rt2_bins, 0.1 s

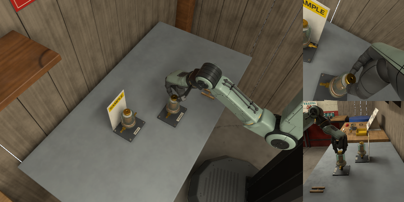R 483 -108 141, 0 0 -100, 80 -60 0, 12, tips 16 33 149, 23 76 150, 9 54 85, -13 51 74. Camera 414 504 974, 16 -55 -82, -96 -27 0

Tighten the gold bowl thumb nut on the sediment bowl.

0 128 128 128 128 128 128 225 127 123 129 128 133 129 128 128 128 128 128 128
